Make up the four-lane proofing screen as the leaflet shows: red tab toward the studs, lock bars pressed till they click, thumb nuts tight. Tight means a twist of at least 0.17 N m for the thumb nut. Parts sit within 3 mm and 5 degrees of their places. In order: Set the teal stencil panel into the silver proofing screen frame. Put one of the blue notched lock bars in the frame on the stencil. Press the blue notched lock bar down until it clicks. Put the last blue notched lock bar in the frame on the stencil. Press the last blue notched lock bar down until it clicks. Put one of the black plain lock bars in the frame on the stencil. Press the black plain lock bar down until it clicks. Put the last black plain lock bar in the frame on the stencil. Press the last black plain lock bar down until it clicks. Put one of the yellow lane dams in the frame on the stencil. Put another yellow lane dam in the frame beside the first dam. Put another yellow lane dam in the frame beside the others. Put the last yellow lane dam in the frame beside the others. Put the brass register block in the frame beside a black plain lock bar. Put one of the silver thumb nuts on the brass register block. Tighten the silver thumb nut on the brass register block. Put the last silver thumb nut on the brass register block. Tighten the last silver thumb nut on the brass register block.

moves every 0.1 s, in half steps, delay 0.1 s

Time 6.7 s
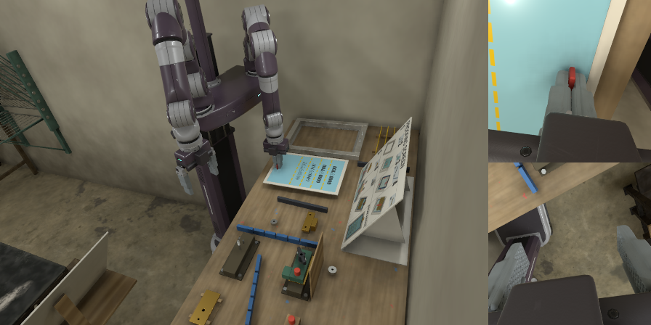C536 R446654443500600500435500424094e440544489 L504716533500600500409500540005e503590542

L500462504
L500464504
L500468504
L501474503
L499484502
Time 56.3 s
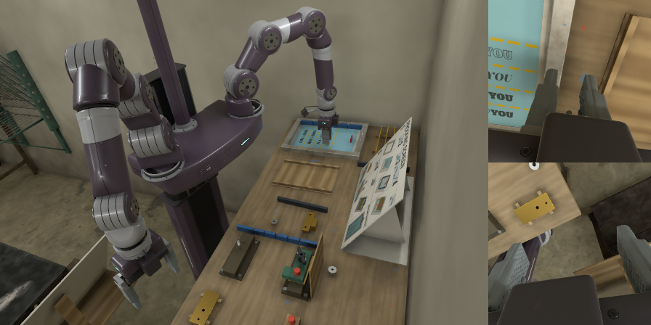C536 R429654357500600500435500424094e424545404 L557703547500600501460501409025e543578541

L470498405
Re500498500 L471498404e483496418
Re500498500 L471498404e467500413
L473498405
L475498406
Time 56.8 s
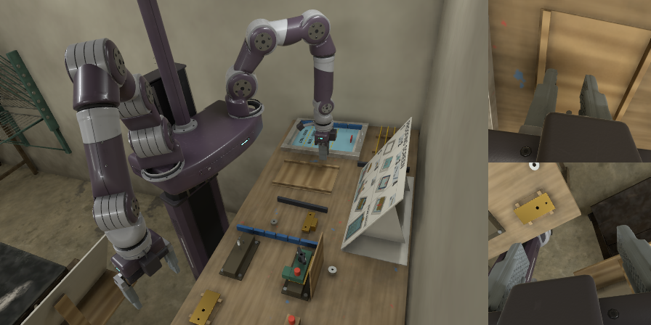C536 R429654357500600500435500424094e424545403 L549703520500600500460500408028e542576520

L475496406
L472494406
L466494408
L456496413
L451498417
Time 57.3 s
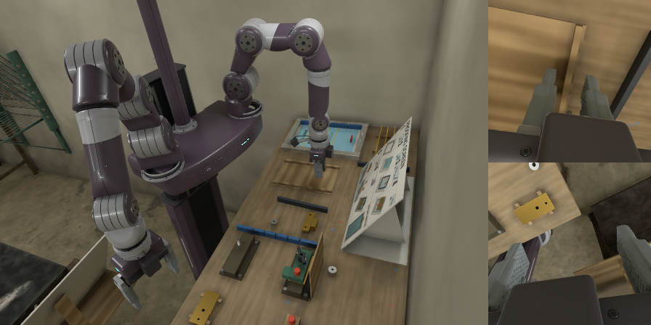C536 R429654357500600500435500424094e424545403 L540703495500600501460501408028e533576498

L442500420
L438502423
L436502426
L433500427
L430500427
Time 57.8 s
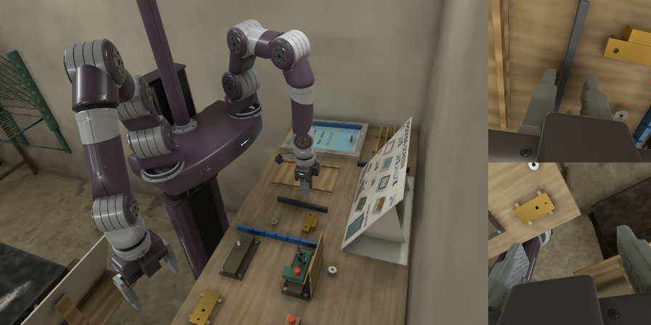C536 R429654357500600500435500424094e424545404 L524704474500600501460501408028e519577479

L430502427
L431502426
L433504427
L433514427
L436524429
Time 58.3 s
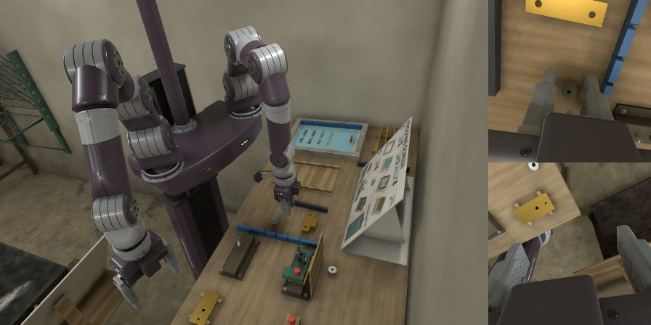C536 R429654357500600500435500424094e424545403 L506705454501600501460501408028e502578462

L454536449
L474542474
L488534490
L495522497
L498510499
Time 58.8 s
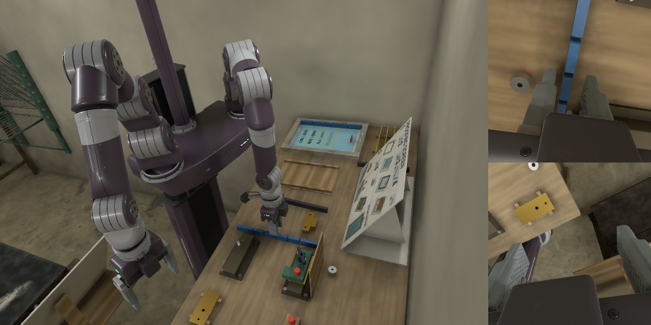C536 R429654357500600500435500424094e424544404 L495715443500600500460500409028e493588452

hold
L499498502500500500500
hold
hold
hold
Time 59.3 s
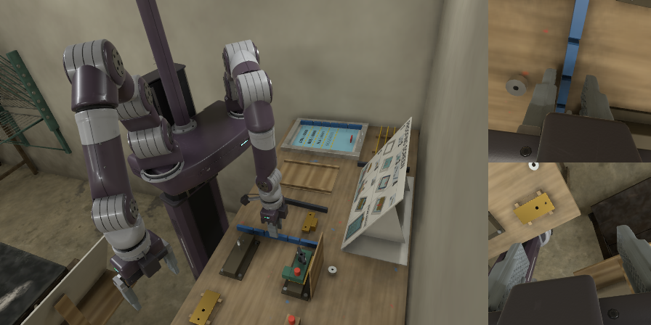C536 R429654357500600500435500424094e424545404 L495716443500600500460500408028e493589452

hold
L501500503
L501500506
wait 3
L500502504
L500504504500500500497
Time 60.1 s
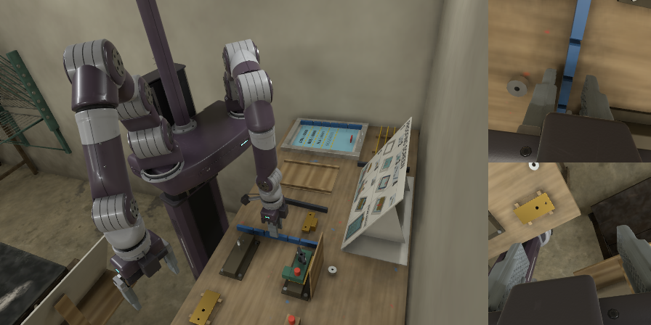C536 R429654357500600500435500424094e424545404 L495716443500600500460500408028e494590452

L500508504
L497514505
L497516505
L500514504
L500510504
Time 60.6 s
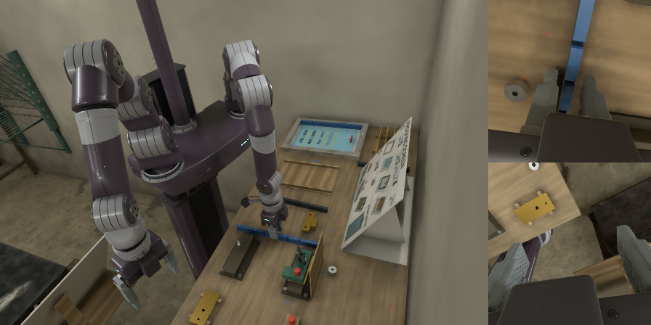C536 R429654357500600500435500424094e424545404 L495720444500600500460500408025e493593453

L501506503
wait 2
L499498502
hold
L499498502500500500474
hold
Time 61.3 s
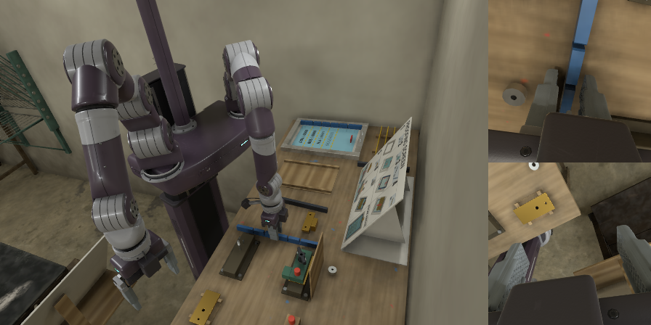C536 R429654357500600500435500424094e424545404 L495721444500600500460500408025e493595453

hold
L500500504
hold
hold
Re501494491
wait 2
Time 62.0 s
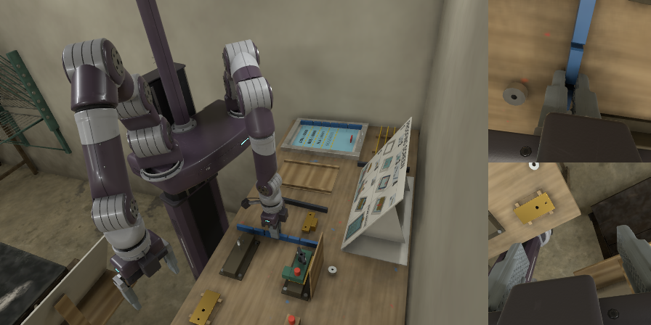C536 R429653357500600500435500424094e424544403 L495721444500600501460500409011e493594453

L501494503
L501484503
L501468503
L502452501
L512440515
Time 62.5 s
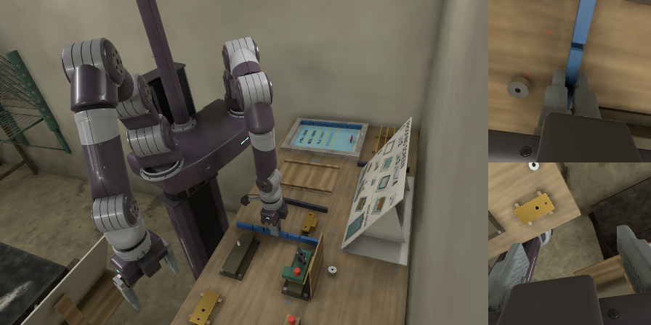C536 R429654357500600500435500424094e424544403 L495716444500600500460500409011e493591453

L525436535
L541452555500500500500
L554474568
L560488574
L562494575
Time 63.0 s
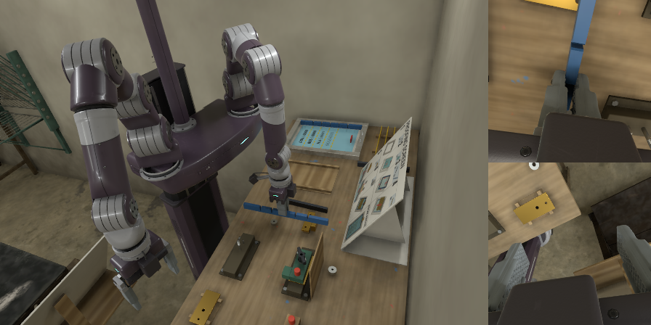C536 R429654357500600500435500424094e424544403 L505704455499600499459499409011e500578464

L563496576
L564496574
L565498577
L563498580
L559498582
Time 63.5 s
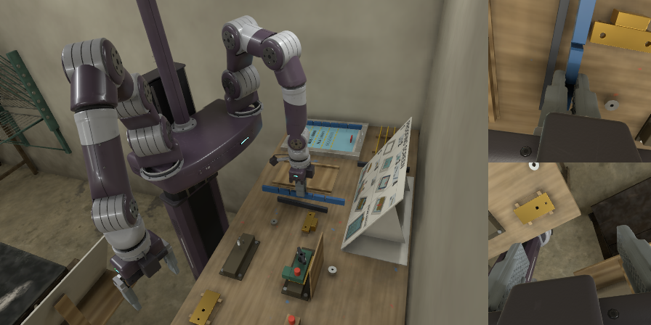C536 R429654357500600500435500424094e424544402 L523703475499600499459499409011e514577481

L555498582
L548498585
L539500591
L533502594
L527504595503500499500
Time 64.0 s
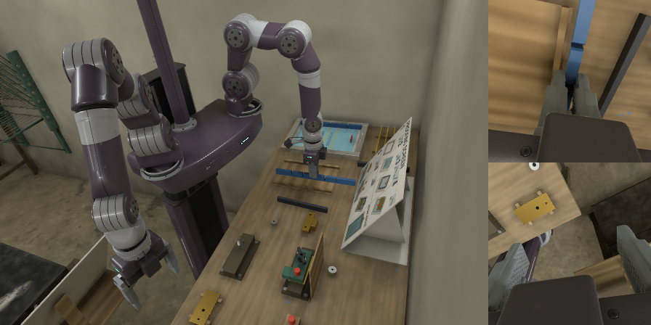C536 R429654357500600500435500424094e424544402 L536702497499600499459499409011e525576500

L521504598
L518504599502498501500e541504573
L517504596e531504574
L514506594502500501500e531506571
L514506594e525506573
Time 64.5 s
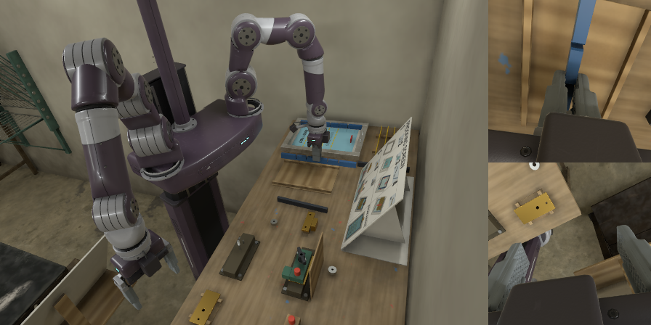C536 R429654357500600500435500424094e424544403 L543703523498600499460499408011e531577520

L518504594e512508571
L524502596502500501500e499510568
L523500598e494510565
L522502599e495514563
L523508598504500500500e499520558
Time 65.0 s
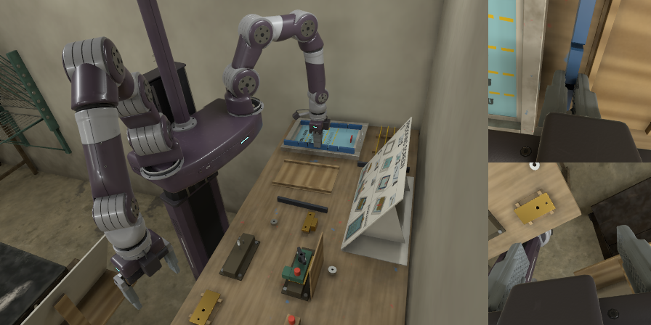C536 R429654357500600500435500424094e424544402 L548704548497600500460498408011e535579540

L519518578
L512528555
L506528532
L500522514
L500514504
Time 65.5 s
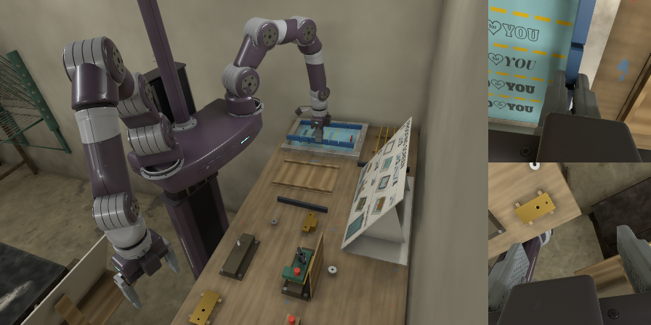C536 R429653358500600500435500424094e424544402 L552711564497600501460500408011e536586552

L499504502500500500500
hold
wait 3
L498498499
L497498498
hold
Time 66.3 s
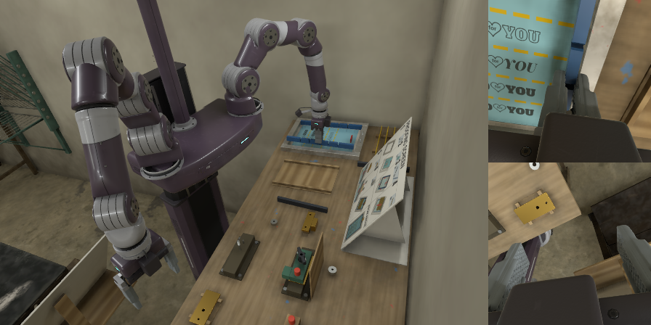C536 R429654357500600500435500424094e424544402 L552712564497600501460500408011e536588553

L498498499
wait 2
L498500499
L499504497
L499508494
L499508494
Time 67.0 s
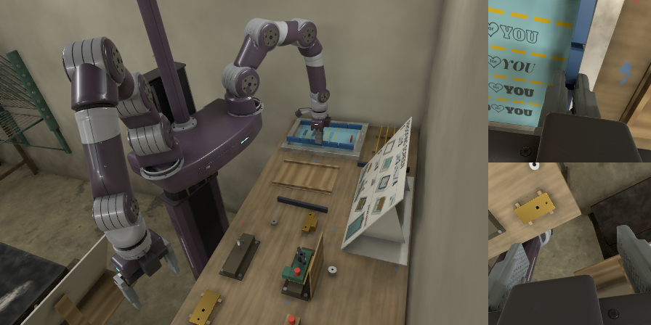C536 R429654357500600500435500424094e424544402 L551713564496600501460500408011e537588552

L499506497
L500506500
L499508502
hold
L501500498
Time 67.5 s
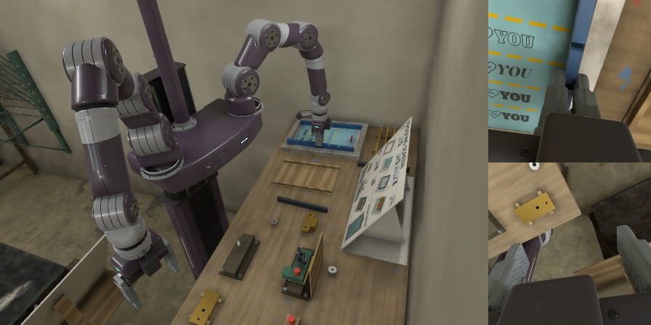C536 R429654357500600500435500424094e424544402 L552715563496600501460500408011e537591552

hold
L501498498
L501498498
L503498499
hold
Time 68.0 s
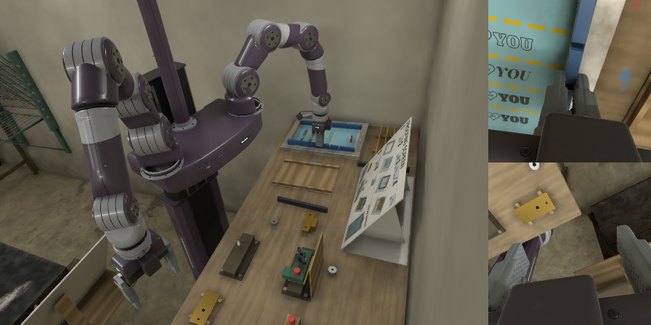C536 R429654357500600500435500424094e424544402 L552716562496600501460500408011e538591552

hold
L500498500
L500500500
L500502500499500497500
L500502500498500496500
L498502499498500496500
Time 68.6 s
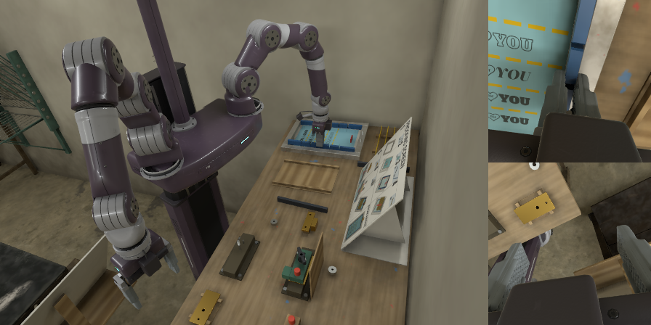C536 R429654357500600500435500424094e424544402 L552716562497600501460500409011e538591552

L498504499
L496506500499500497500
hold
L498502499
L499502497
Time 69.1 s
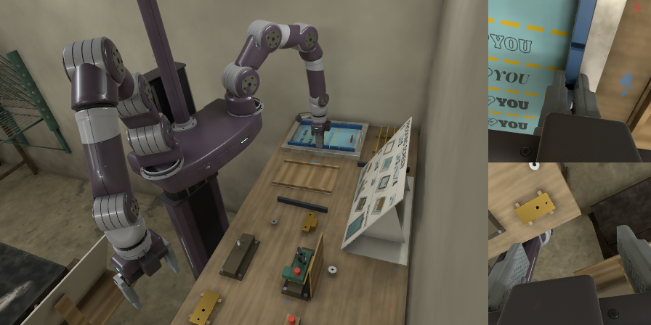C536 R429654357500600500435500424094e424544402 L552717562500600500459500409011e537592553

hold
L497500498
L497500498501500498500
hold
L498500499
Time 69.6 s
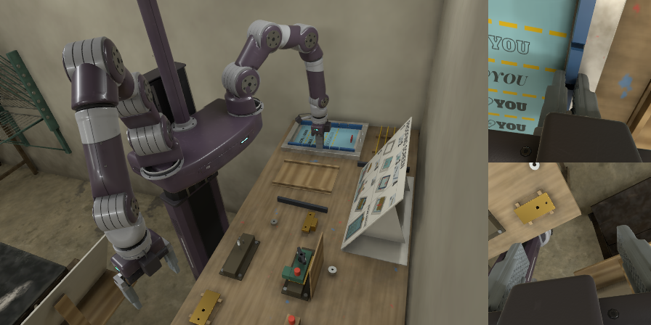C536 R429654357500600500435500424094e424544402 L552718562500600500460501408011e538593553

L498502499
hold
L498500499
hold
hold
L497498501500500500514
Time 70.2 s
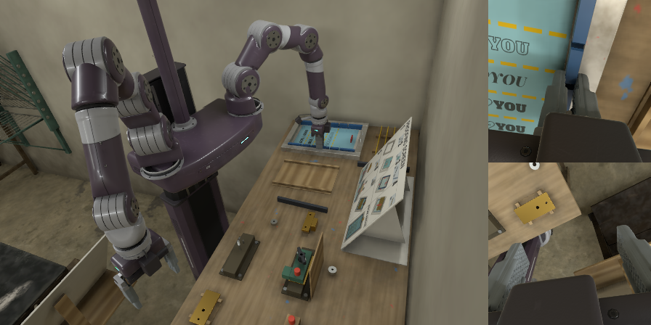C536 R429654358500600500435500424094e424544402 L552719562500600500460501409011e538594553

L497498501500500500506
L498498499
hold
hold
hold
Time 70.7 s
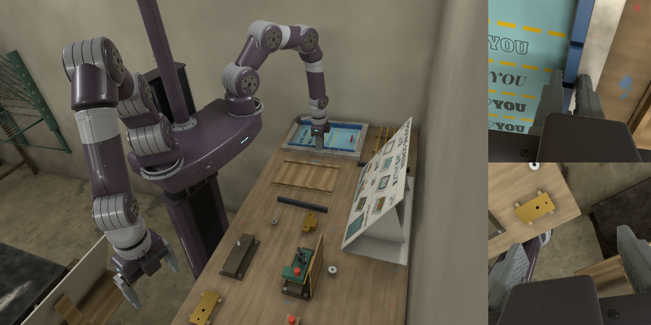C536 R429654357500600500435500424094e424544402 L552719562500600500460501409017e538594553

L499490502
L499482502500500500493
L499486502
L501494503499500502485
hold
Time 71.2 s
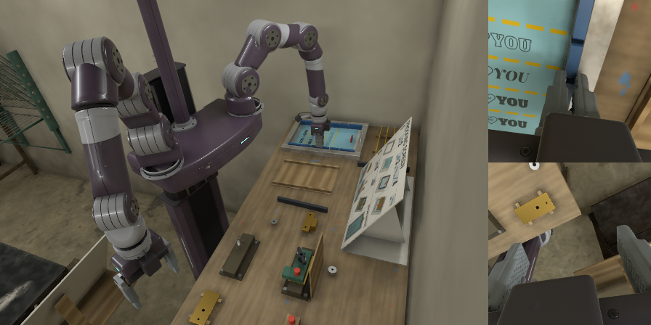C536 R429654357500600500435500424094e424544402 L552716562500600500460501409009e537591553

L501500503
L499500502
hold
L497498501
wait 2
L498502499
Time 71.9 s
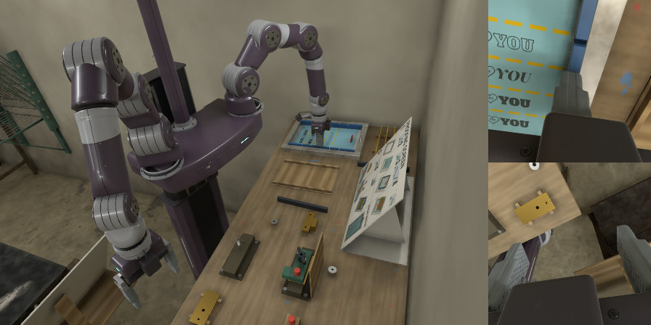C536 R429654357500600500435500424094e424544402 L552716563500600500460500408000e537592553

L500506500
L500506500
L498504499
L498502499
L498502499
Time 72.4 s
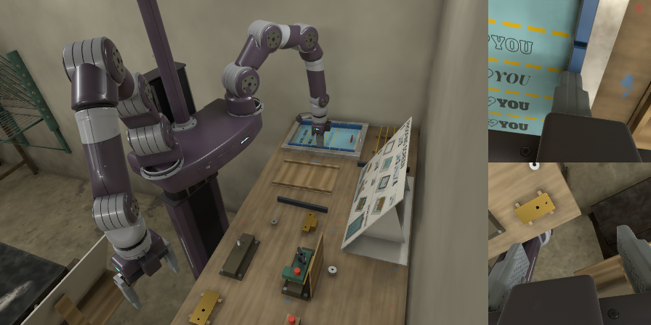C536 R429654357500600500435500424094e424544402 L553718563500600500460500408000e538593553

L500504500
hold
L500506500
L498508499
L500510500
L500512500
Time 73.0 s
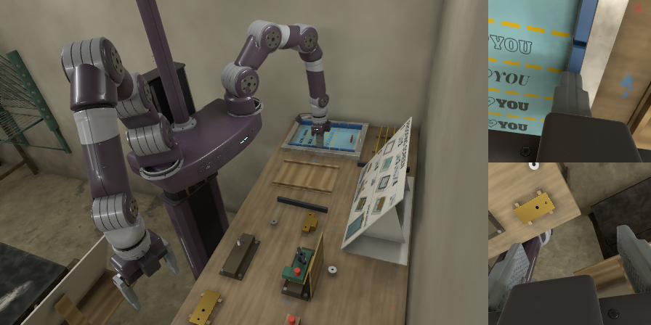C536 R429654357500600500435500424094e424544402 L552718563500600500460500408000e538593553

L500514500
L500516500
L500518500
L500520500
L502502501
hold
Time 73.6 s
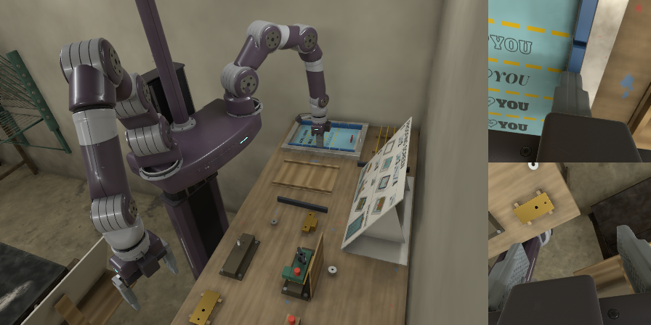C536 R429654357500600500435500424094e424544402 L552718563500600500460500408000e538593553

hold
L500502500
hold
hold
L498494499500500500514
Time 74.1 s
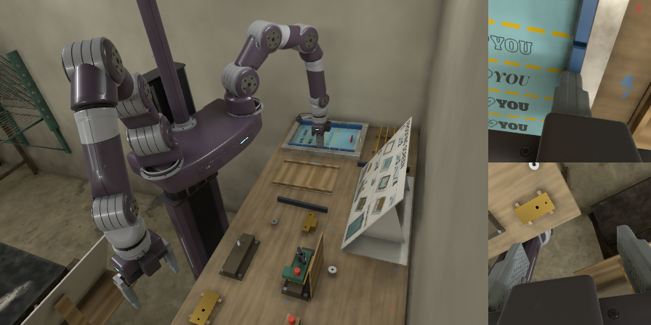C536 R429654357500600500435500424094e424544402 L553718563500600500460500408000e538593553

L498484499500500500509
L498466496
L492452486500502500500
L485454457500502500504
L476466430500502500507
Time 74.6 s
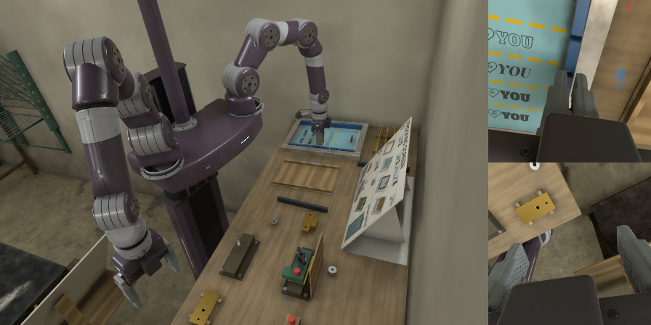C536 R429653358500600500435500424094e424544402 L552711561500600500459500409008e536587552

L474480415
Re500498500 L473492412499502502500e491488435
Re500498500 L471500411499502502500e479498428
L469502407498502499505e481500426
L467500406498504499500e497496430
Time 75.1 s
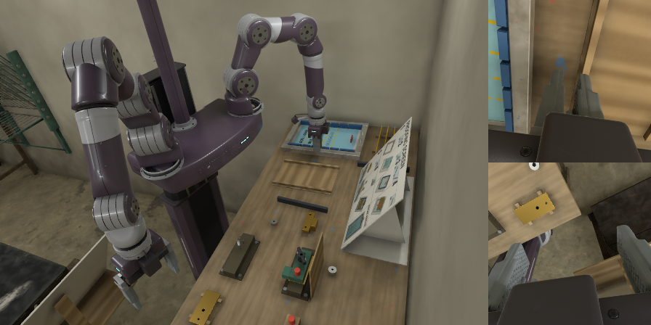C536 R429654357500600500435500424094e424543402 L546707539500600501457500409015e534581535

Re500500496 L466500408e517494428
L468500409499502502500e510496421
Re501502498 L468498409499502502505e497498415
L465496409498502499500
L464498411498502499500
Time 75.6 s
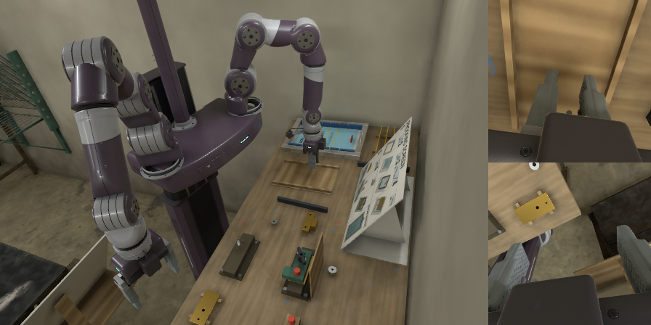C536 R429654357500600500435500424094e424543402 L537707514500600501455501411025e535580514

L463502413497502501500
L459510415497502501503
L460520418497502501500
L461528423
L463530439
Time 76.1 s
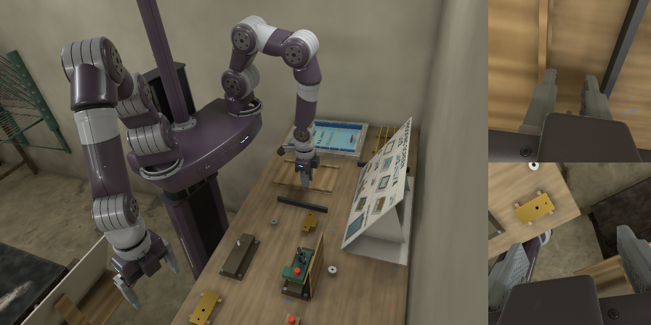C536 R429654357500600500435500424094e424543402 L527709490500600501454501411028e527582489

L468528456
L477520473
L485512486
hold
hold
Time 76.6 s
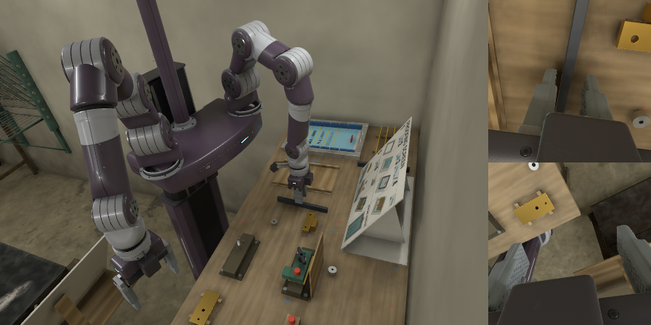C536 R429654357500600500435500424094e424543402 L520715478500600501454501411028e521588477

L499500502
hold
hold
L501502503
L501504503500500500497
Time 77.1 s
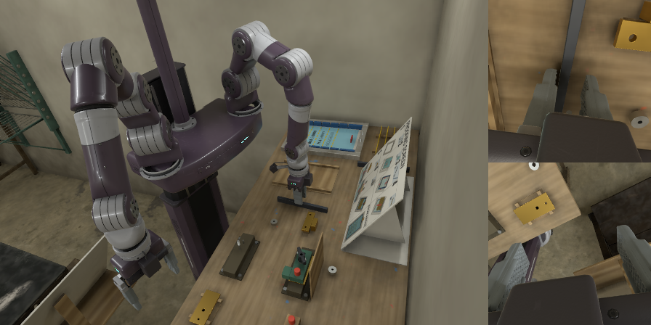C536 R429654357500600500435500424094e424543402 L520716478500600500453500412028e521588477

L502510504
L503516502
L502518504
L502516504497500501500
L501512506
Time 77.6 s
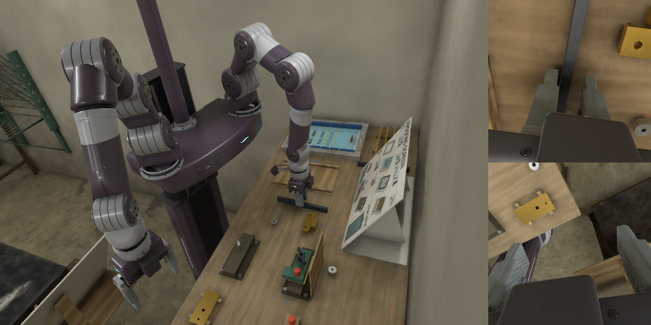C536 R429654357500600500435500424094e424543402 L521719478500600500453500412025e522592477

L501506506
L501502503
hold
hold
L499498502500500500475
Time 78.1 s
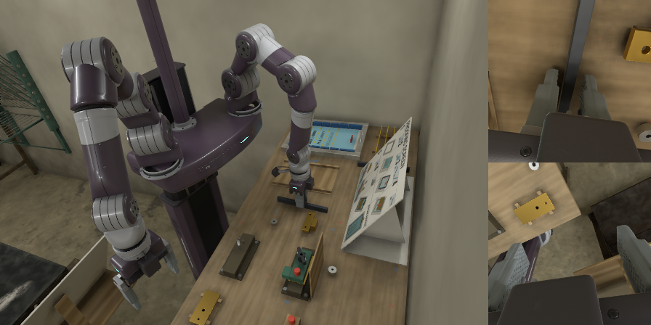C536 R429654357500600500435500424094e424543402 L521721479500600499453499411025e523594477

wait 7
L501500503
hold
hold
L501490503
L499480502
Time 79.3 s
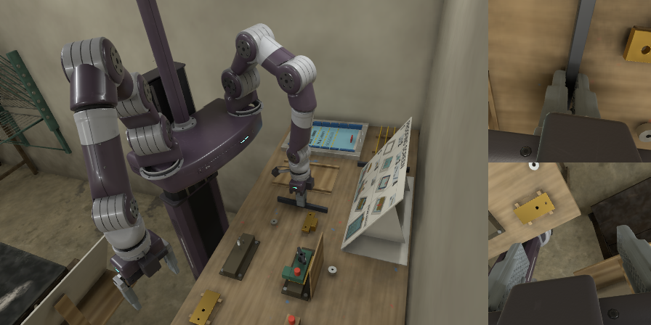C536 R429654357500600500435500424094e424543402 L521721479499600499453499412010e523594477

L500462504501500498500
L501448510501498498500
L510448537500486500500
L519454567502476501500
L525470587502468501500
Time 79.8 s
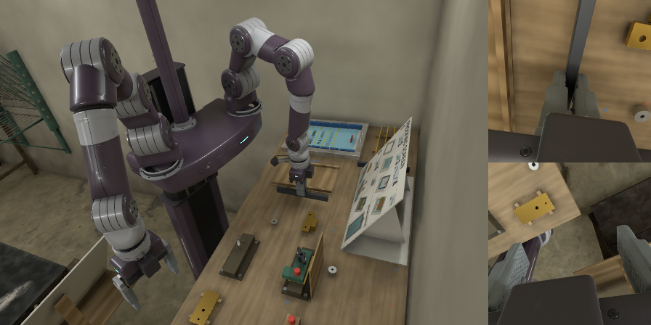C536 R429654357500600500435500424094e424543402 L522710484500600499460499409010e523584482

L527484595503466499500
L528492598503464499500
L526494597503464499500
L524494596503464499500
L524494596503464499500
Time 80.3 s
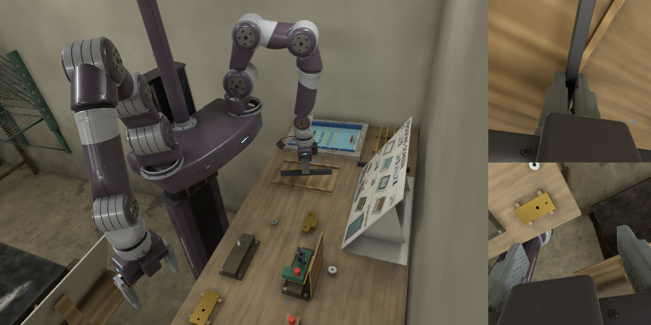C536 R429654357500600500435500424094e424543402 L530706509500600499490499400010e532579506

L523496595503464499500
L521496594503464499500
L518496592503464499500
L513498591503464499500
Re500502500 L507500590502464501500e500502578
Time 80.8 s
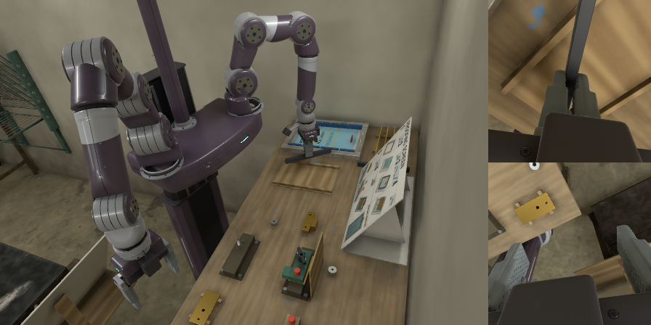C536 R429654357500600500435500424094e424543402 L536705534500600500523500403010e533578531

Re500502500 L503502589500464500500e505502581
Re500502500 L496502588501464498500e501504581
Re500502500 L490502586501464498500e495504579
Re500502500 L489502585502464501500e490504576
Re500502500 L489502588502464501500e487504572
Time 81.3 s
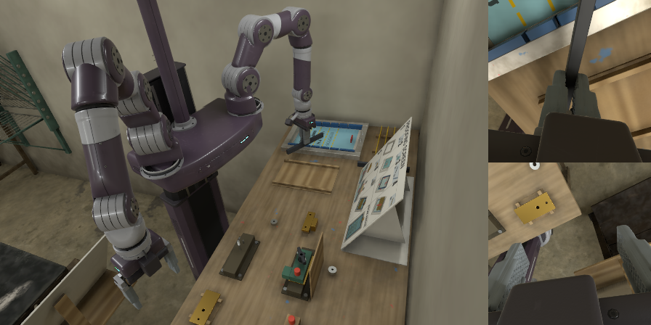C536 R429654357500600500435500424094e424544402 L535705558500600500554499416010e532578553

Re500502500 L490500586500464500500e482504569
L489500585501464498500e471506557
L489502585501464498500e464510546
Re498500499 L490502586500464500500e464514541
L489506588500464500500
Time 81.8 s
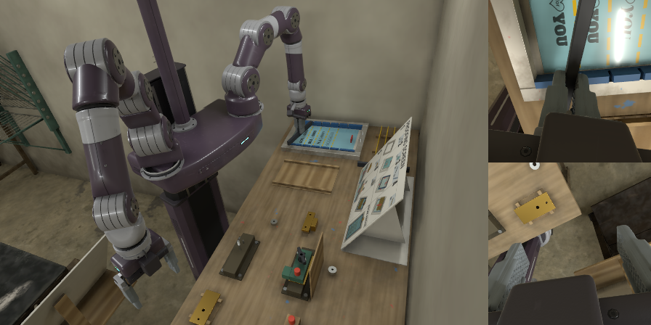C536 R429654358500600500435500424094e424544403 L533706581500600500579499438010e525580570

L489512585502466501500
L491520570503474499500
L494526551503482499500
L496526528502490501500
L497520512
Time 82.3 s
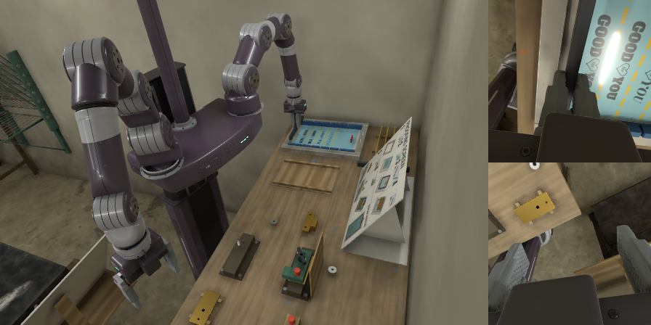C536 R429653358500600500435500424094e424544402 L531711599500600500591500459010e519587579

L498510503
L500502500
hold
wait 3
L499498497
hold
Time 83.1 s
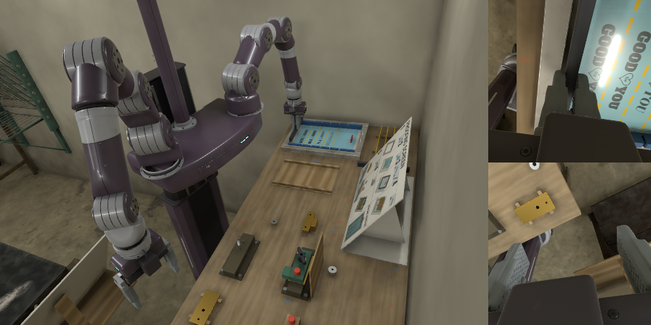C536 R429653358500600500435500424094e424544403 L531713600500600500591500460010e519590580

hold
L498498499
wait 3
L498502499
L498504499
L498504499
L497504501
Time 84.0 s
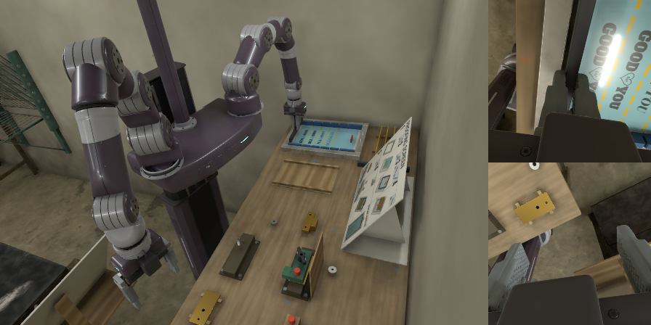C536 R429653358500600500435500424094e424544403 L531714600500600500591500460010e519591580

L497504501
L498504499
L498504499
L497504501
L497504501
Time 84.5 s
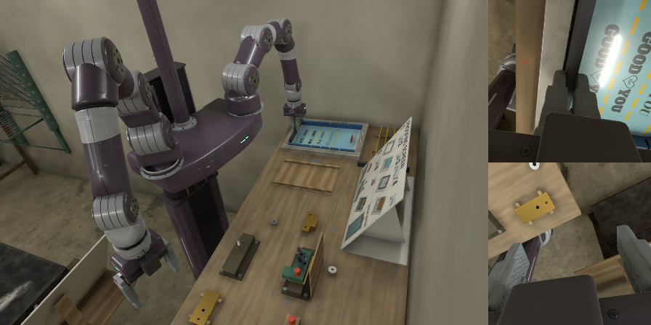C536 R429653358500600500435500424094e424544403 L530715600500600500591500460010e519592581

L497504501
L497504501
hold
L498502499
L498504499
